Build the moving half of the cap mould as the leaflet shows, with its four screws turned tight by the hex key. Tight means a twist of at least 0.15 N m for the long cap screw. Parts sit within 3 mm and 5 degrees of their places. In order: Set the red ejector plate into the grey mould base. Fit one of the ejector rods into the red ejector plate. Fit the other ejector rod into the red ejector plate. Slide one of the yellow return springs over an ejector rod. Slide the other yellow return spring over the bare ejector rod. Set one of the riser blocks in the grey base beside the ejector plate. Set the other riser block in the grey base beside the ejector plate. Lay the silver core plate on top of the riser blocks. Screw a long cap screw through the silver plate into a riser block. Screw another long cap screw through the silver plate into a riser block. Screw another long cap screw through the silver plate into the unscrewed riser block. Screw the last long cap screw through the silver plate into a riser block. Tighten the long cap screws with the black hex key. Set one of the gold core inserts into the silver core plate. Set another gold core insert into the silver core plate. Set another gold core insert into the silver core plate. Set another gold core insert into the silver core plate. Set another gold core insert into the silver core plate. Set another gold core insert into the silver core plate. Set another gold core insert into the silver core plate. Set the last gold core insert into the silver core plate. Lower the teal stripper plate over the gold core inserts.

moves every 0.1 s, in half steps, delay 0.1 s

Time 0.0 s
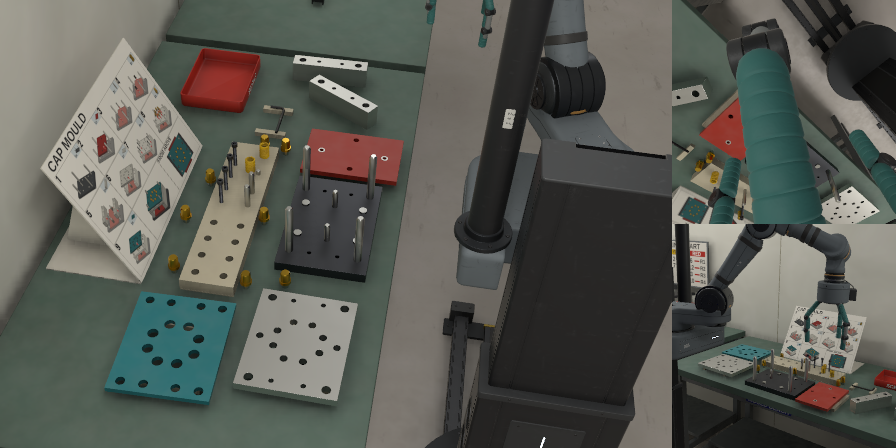C544 R574748653500600500599500483128e589658599

hold
B500500502
B501500507
B501500513
B502500520
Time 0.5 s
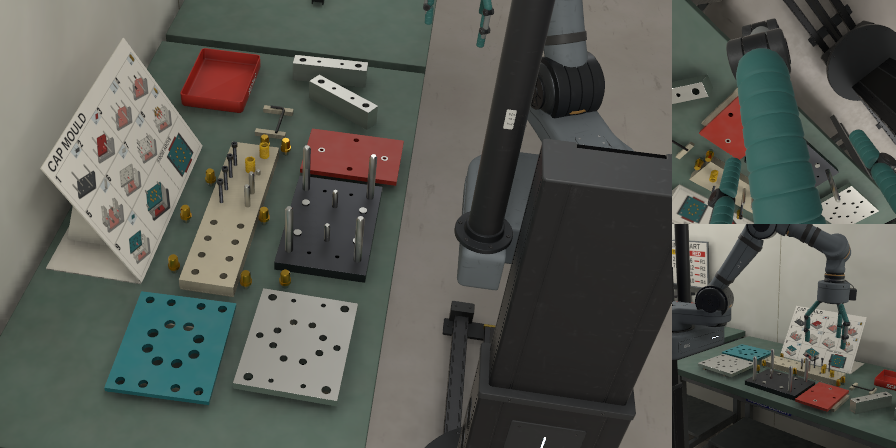C544 R571748652500600500599500485128e587658599

B502500527
B503500534
B503500541
B504499546
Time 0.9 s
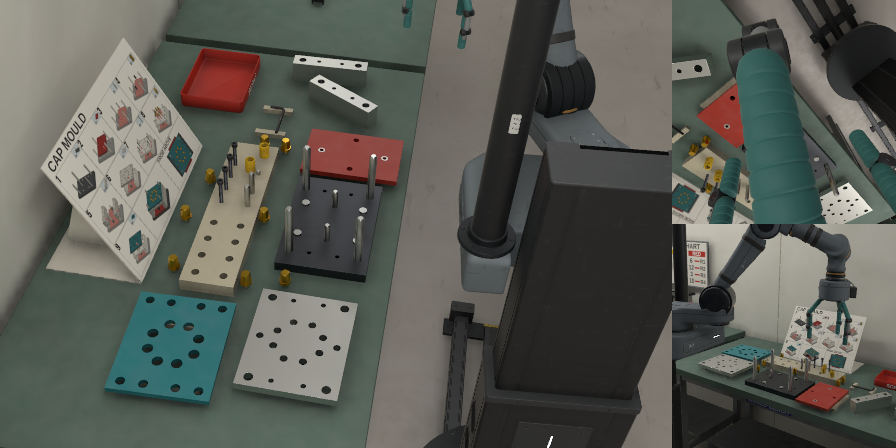C544 R557748649500600500600500495128e579658597

B505499552
B505500557
B505499562
B505498567
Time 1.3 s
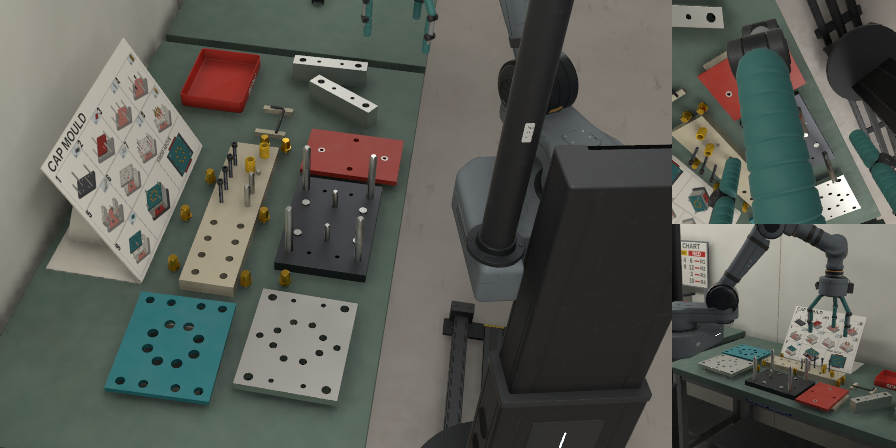C544 R535748641500600500599500511128e565658594

B506499571
B506499574
B505497578
B505497581
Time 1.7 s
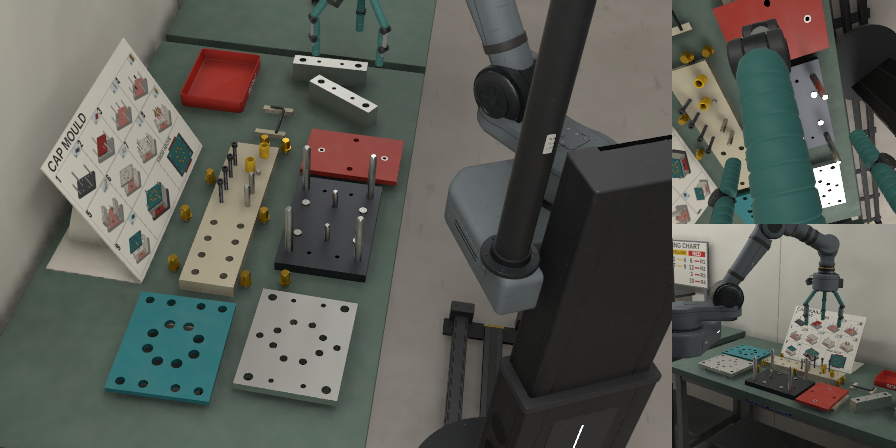C544 R508749624500600500594500533128e548658585

B505497582
B505497583
B505497584
B504496585
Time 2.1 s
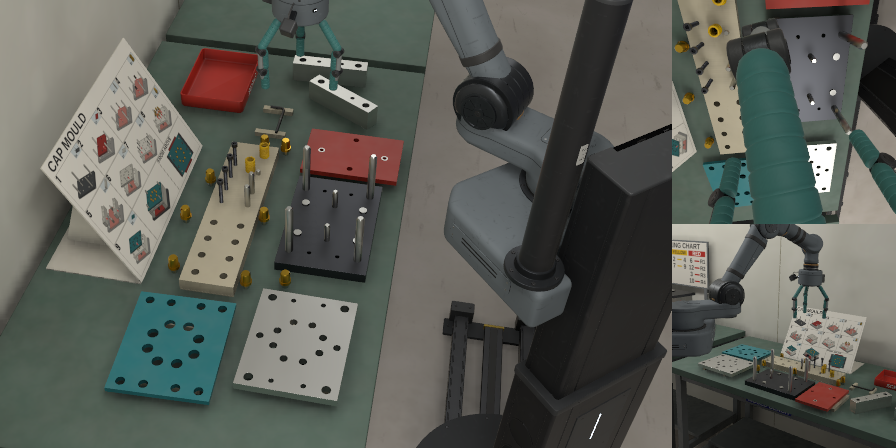C544 R485748599500600500583500556128e533658570

B503497585
B503497584
B502497583
B502497582
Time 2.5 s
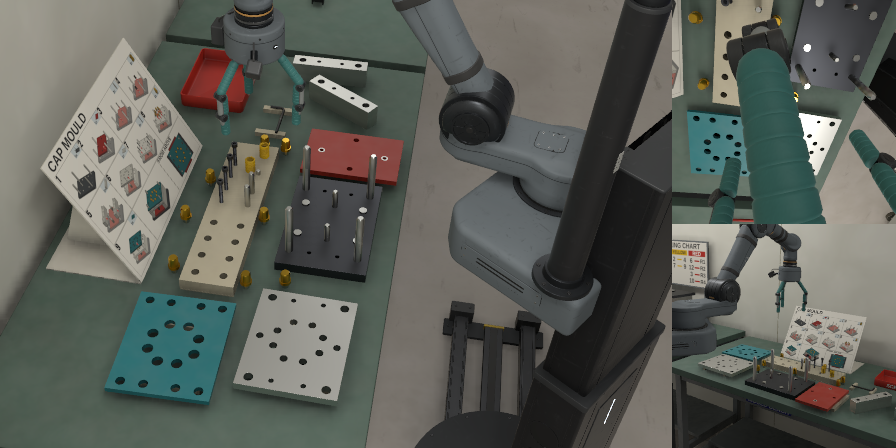C544 R469748566500600500566500575128e523658551

B502497578
B502497575
B501498573
B500499568
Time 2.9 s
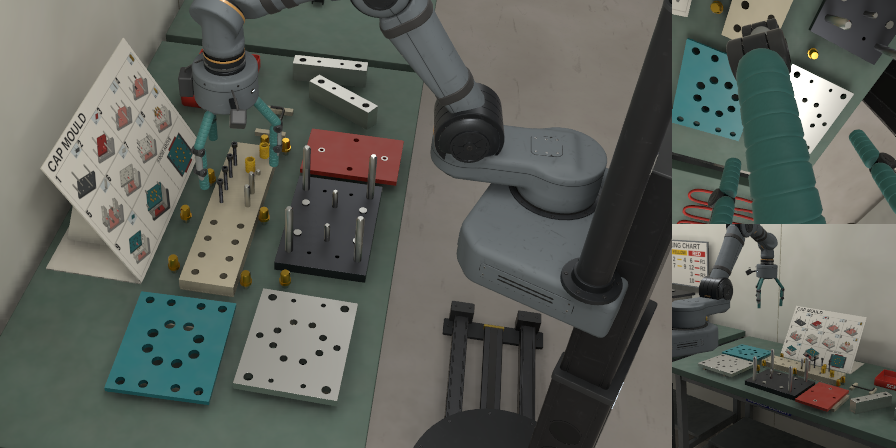C544 R462748535500600500548500588128e518658532

B500499564
B501499559
B501499554
B500499549
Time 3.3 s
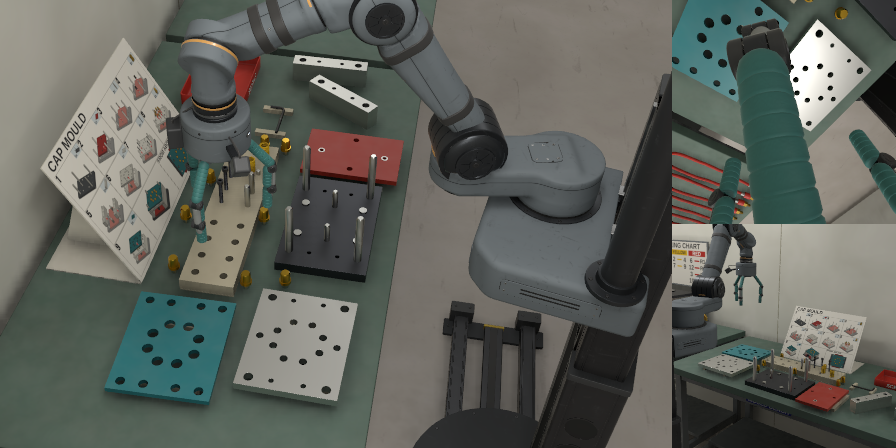C544 R461748508500600500531500595128e517658516

B500499543
B500500536
B500500530
B500500524
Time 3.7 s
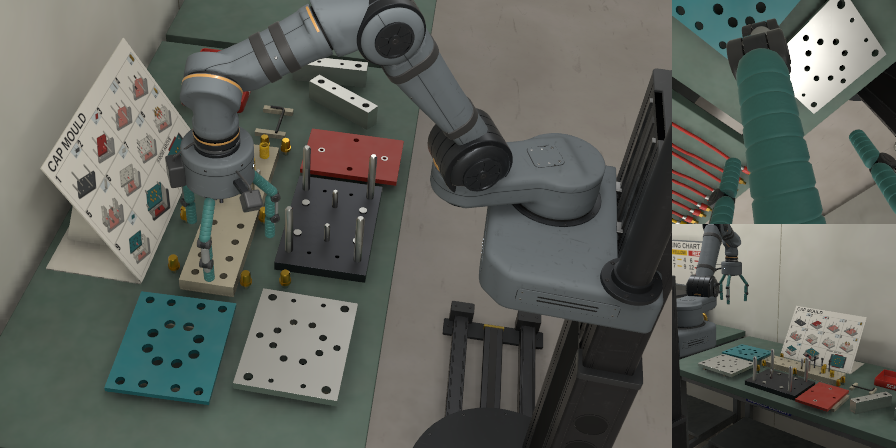C544 R464748492500600500520500598128e518658506

B500500517
B500500510
hold
hold
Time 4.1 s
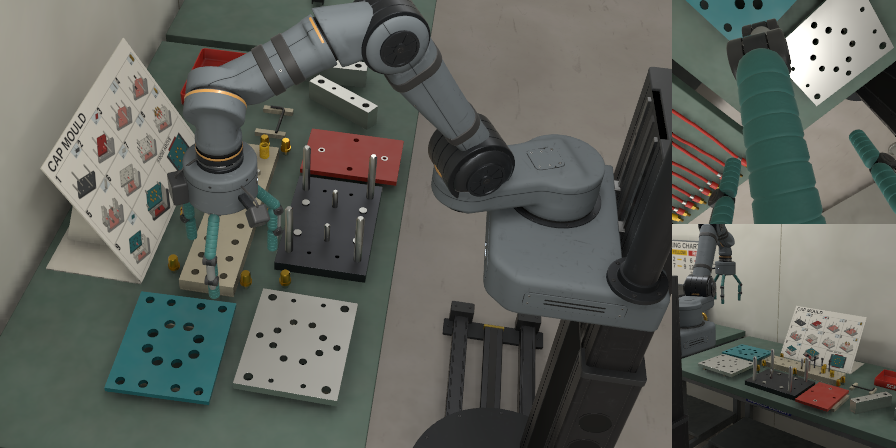C544 R465748487499600500516500599128e519658503

hold
E491499
E472497
E443493
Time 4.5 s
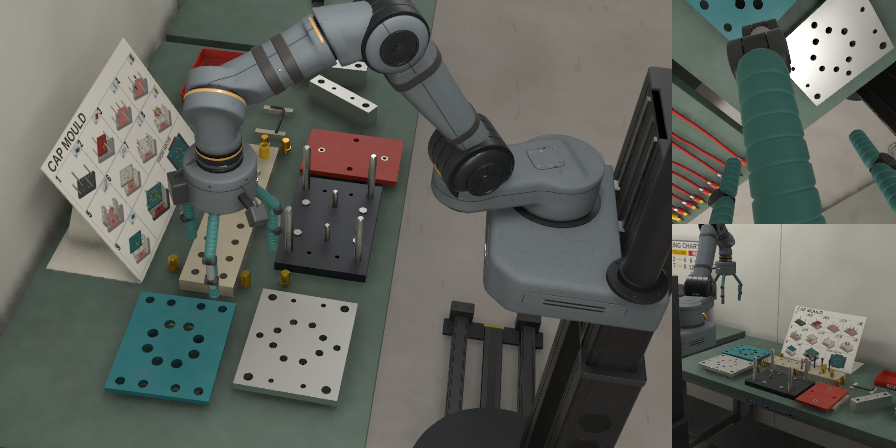C544 R465748487500600500517500599128e519658503

E412490
E384487
E361484
E345482
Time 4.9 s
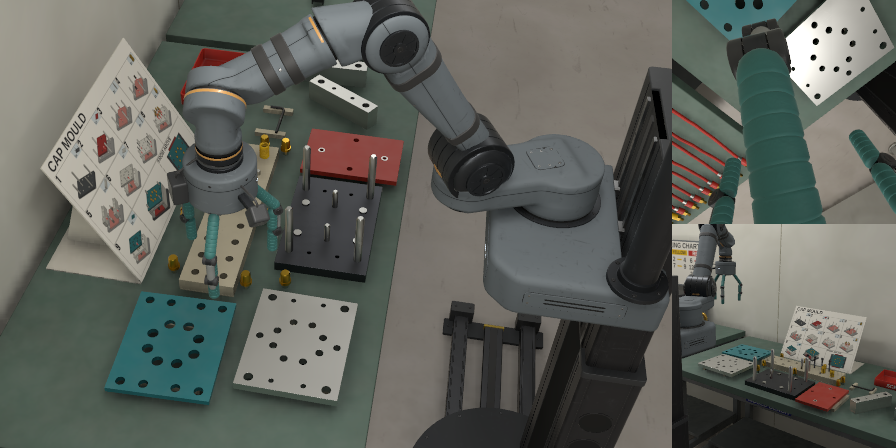C544 R465748487500600500517500599128e519658503

E336481
E336481
E345482
E361484
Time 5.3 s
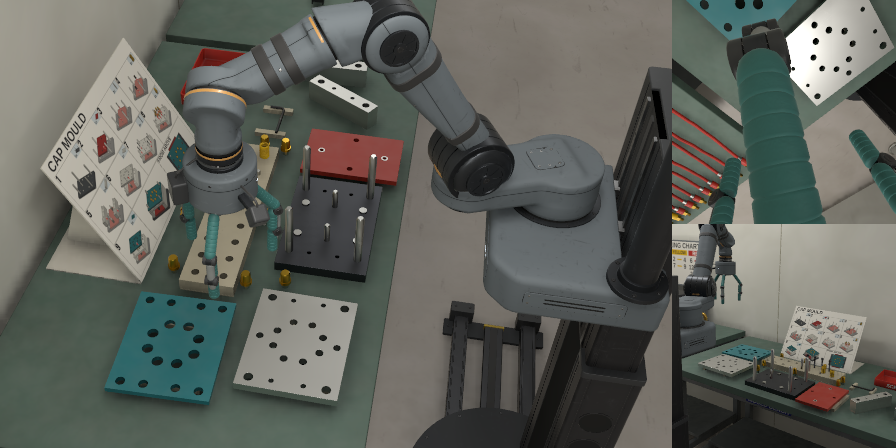C544 R465748487500600500517500599128e519658503

E384487
E414491
E447494
hold
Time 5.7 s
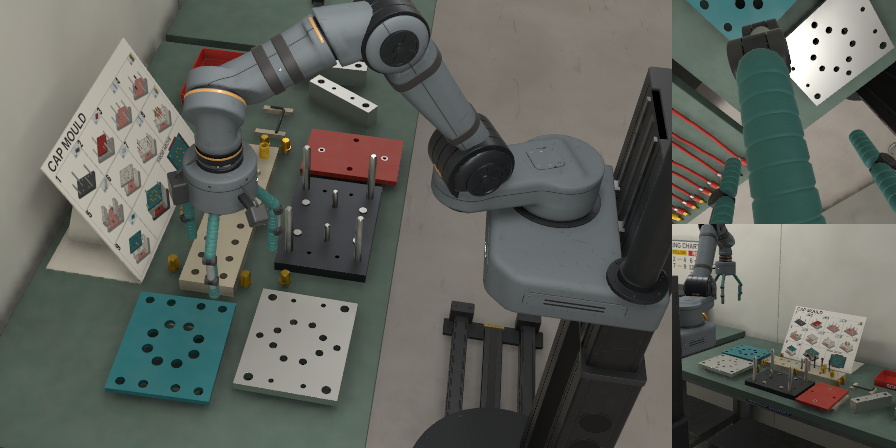C544 R465748487500600500517500599128e519658503

hold
hold
hold
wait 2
R502486504
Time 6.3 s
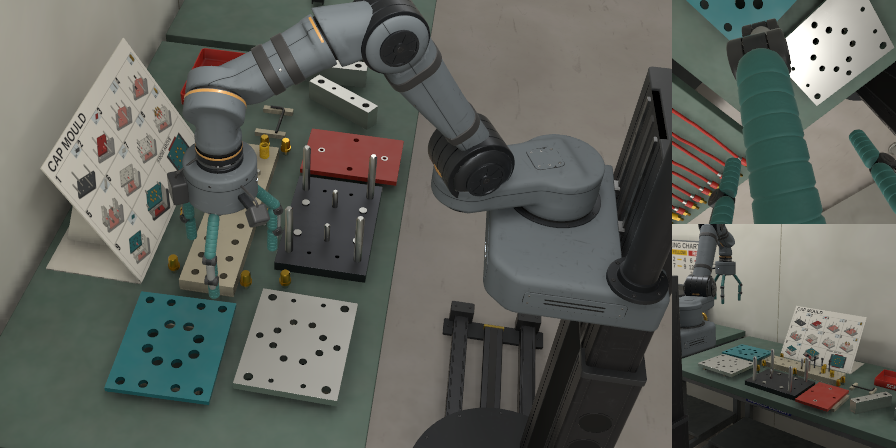C544 R465748487500600500517500599128e519658503

R505476513499504501472
R512486542499512504500
R523508574496522507500
R528522595493528507500
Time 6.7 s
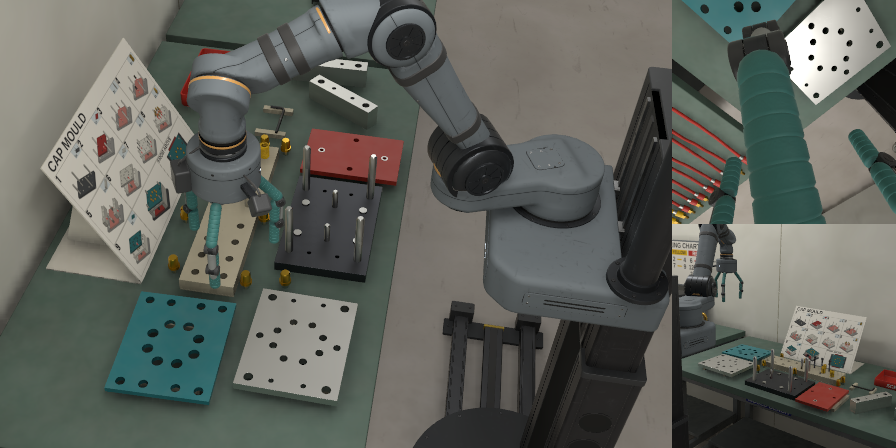C544 R467746493497600499522501597121e524654509

R530528602493530507500
R530530602493528507500
R532530602495528509500
R532530602495530509500
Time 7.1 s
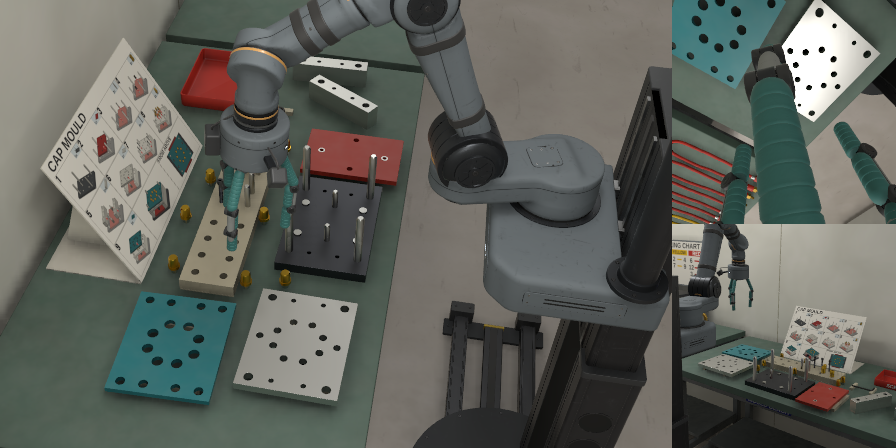C544 R474752515490599495543509590100e533650521

R532530602493530507500
R531530604493530507500
R531530604495530509500
R531530604495530509500
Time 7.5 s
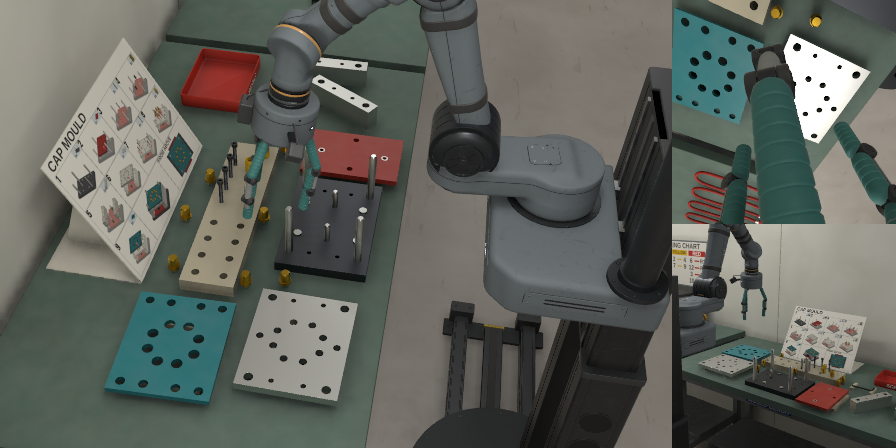C544 R481759537482598493561517577100e538649533

R532530602495530509500
R531532604495530509500
R531532604493528510500
R531532604493528510500
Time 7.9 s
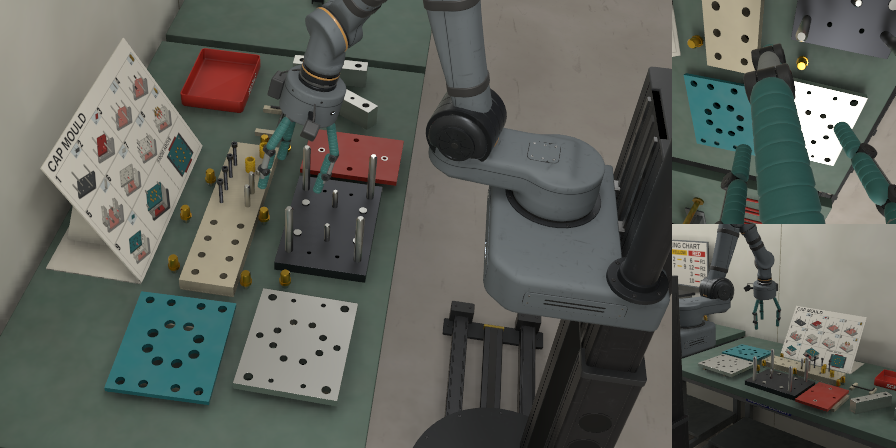C544 R488766559474596494575525561100e540650548

R530530605493530510500
R530530605493530510500
R530530605495530509500
R530530605496530510500
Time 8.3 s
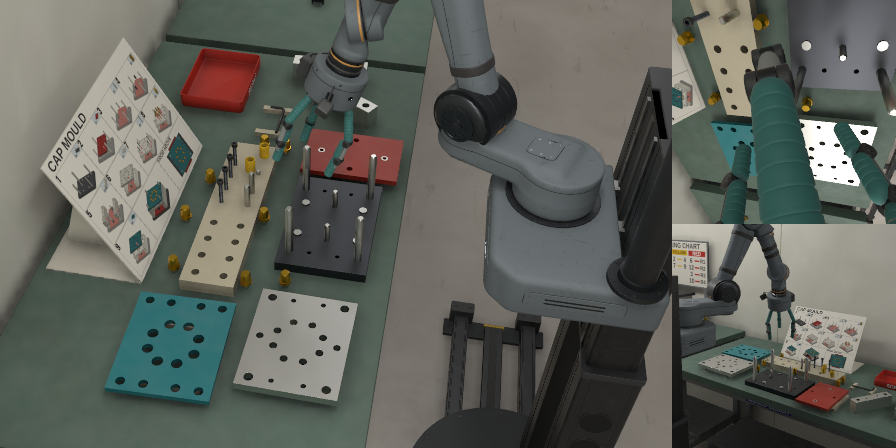C544 R495773581466594495585533542100e542653567

R530530605495532511500
R530528605495530511500
R531528607495530509500
R531530604495530509500
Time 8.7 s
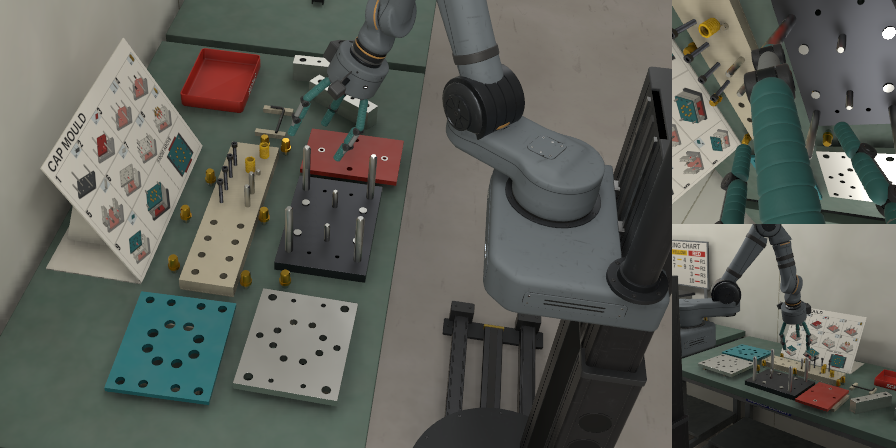C544 R503779604459591499589540520100e545659586

R531530604496530510500
R530532602496530510500
R530536600495528509500
R525548584496524507500
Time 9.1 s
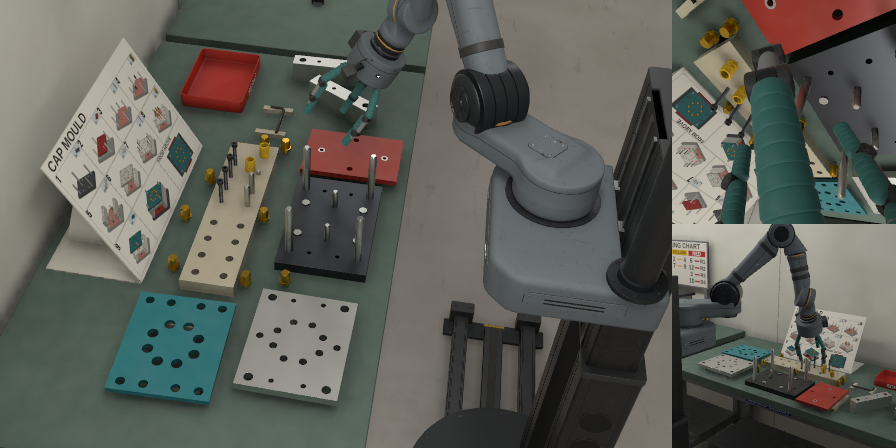C544 R510787625453588504588547498100e552669603

R519560565497520506500
R510568542499514504500
R505568524501508501500
R502556510
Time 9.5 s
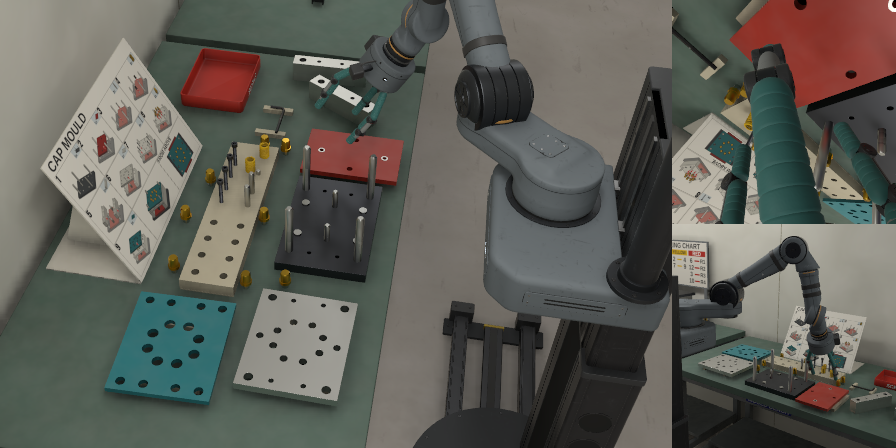C544 R514800638451587507586550486100e554683614

R499538501
R497520500
hold
hold
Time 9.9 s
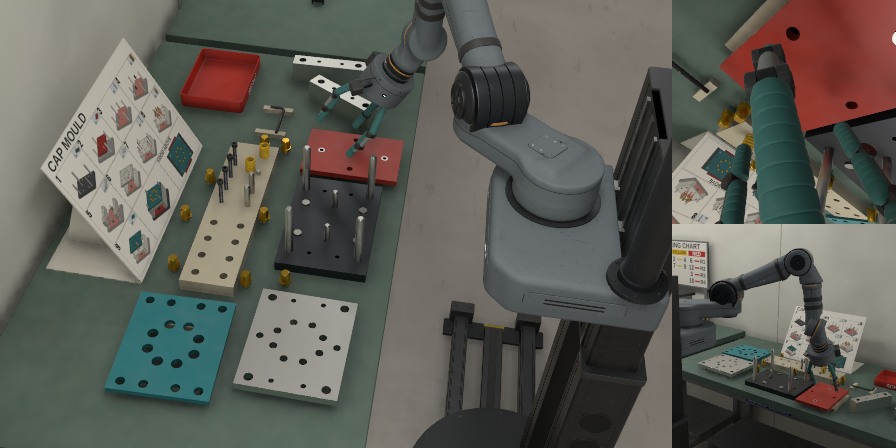C544 R514807639451587508585550486100e553687616

hold
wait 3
R499500499
hold
hold
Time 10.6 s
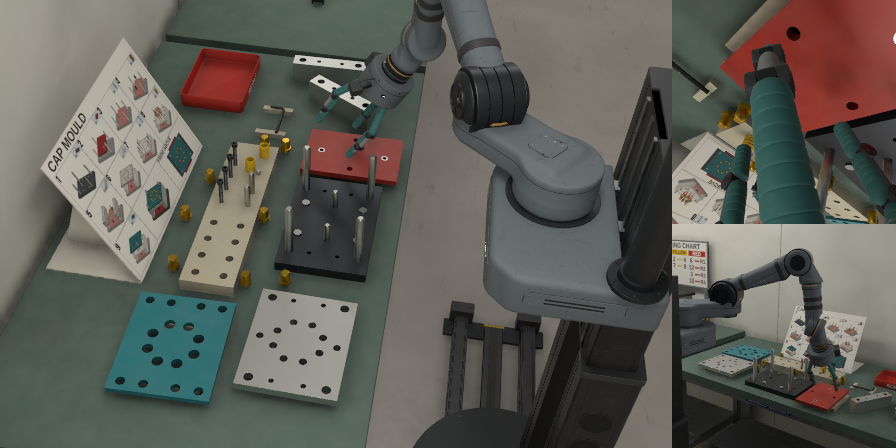C544 R513807639451587509586550486100e553687616

hold
R501508499499500501500
R503518494
R506530494
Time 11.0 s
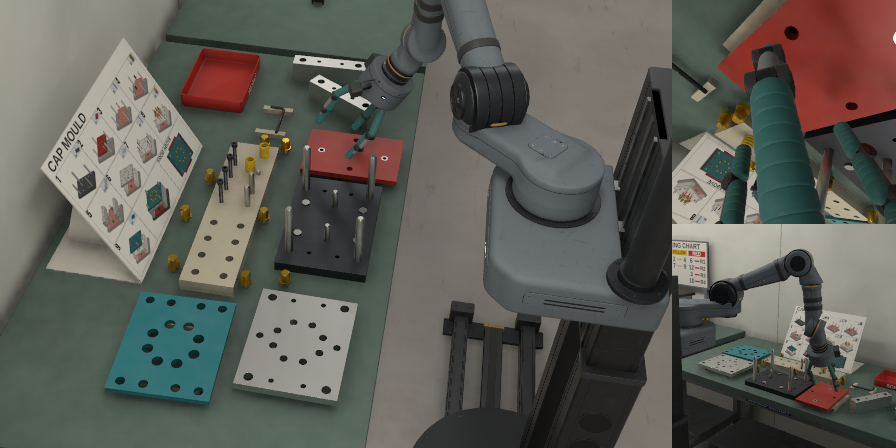C544 R514809638451587508585550485100e553689616

R504534493500502500500
R501530496
R501522499
R506512506500502500500
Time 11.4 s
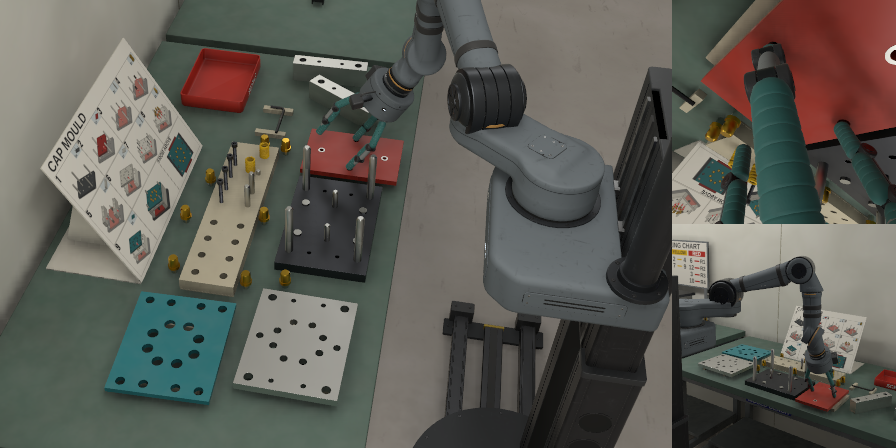C544 R514815637450586509585550485100e553694618

R512512511500504500500
R522512523500508500500
R535512536501512499500
R539512540501514499500
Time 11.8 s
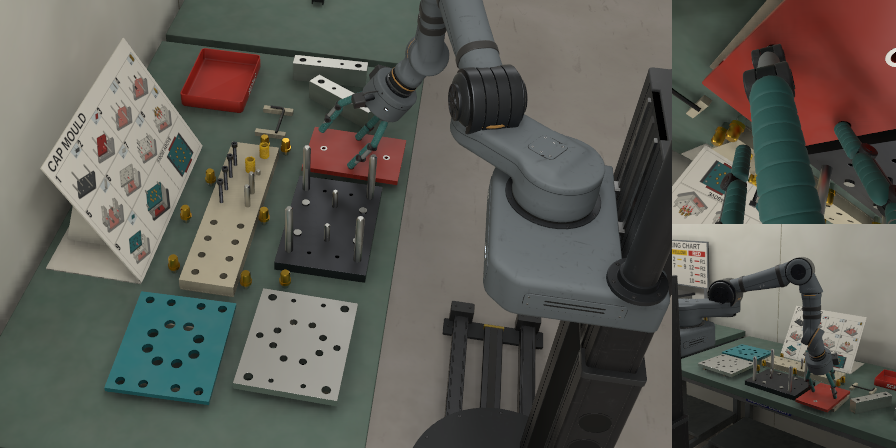C544 R517815640450586511584551480101e556695619

R541512539501514499500
R540510527501510499500
R543510519501506499500
R541508509
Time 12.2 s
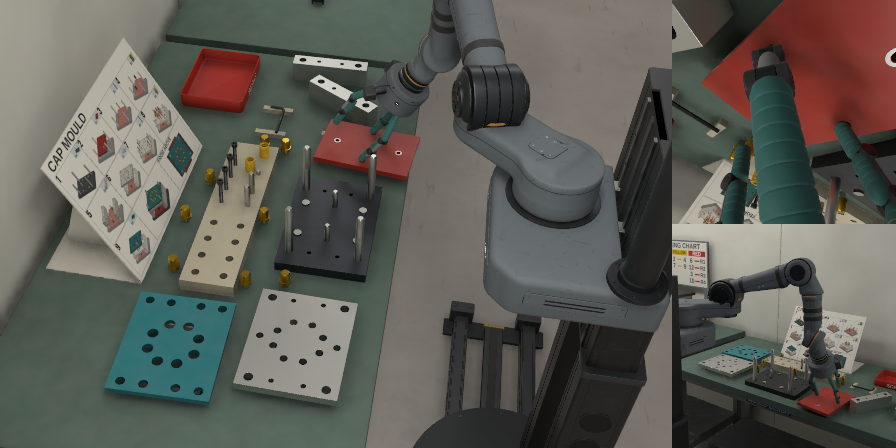C544 R524815645451586514582551474101e560695620

R537508502
R523506499501500501500
R514506500503500506500e523508508
R511502500506500511500e532514516
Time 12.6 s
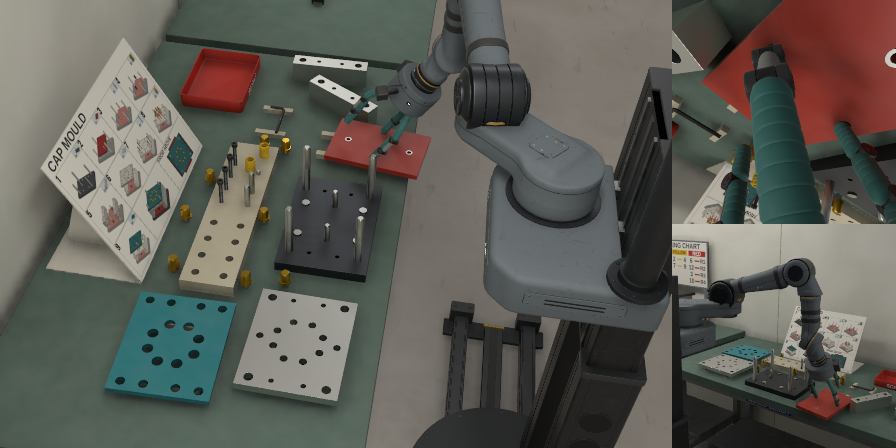C544 R529815646449585516580553473100e567695622

R513500498506500517500e541520514
R514498500508500521500e550526511
R513496498506500522500e553530511
R513496498508498524500e555538508
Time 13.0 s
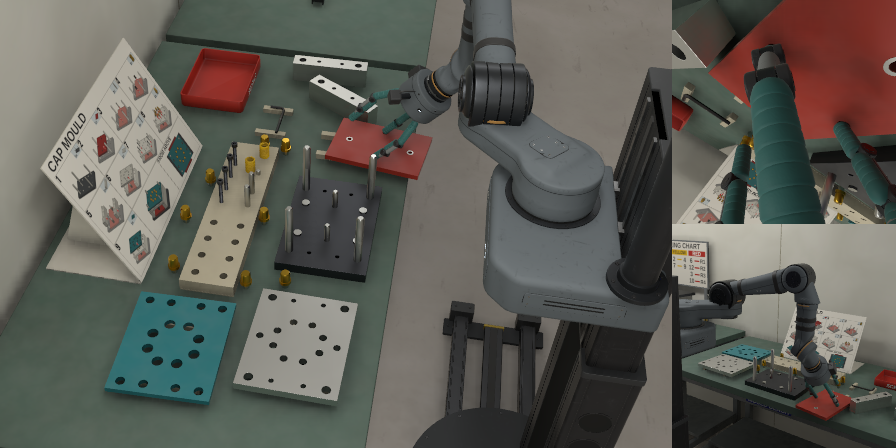C544 R531814645437575520571566476100e576700625

R513494498509500525500e558542511
R513494498509500525500e555542511
R511494497508500524500
R510496498506500520500
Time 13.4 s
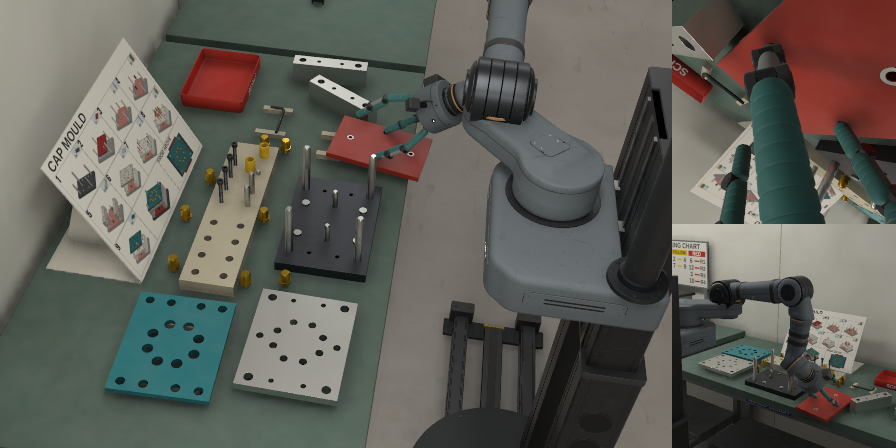C544 R532812645424560524557580481100e588710626

R507496498505500515500
R504494498505500510500
R503492500
R501484499501500501500
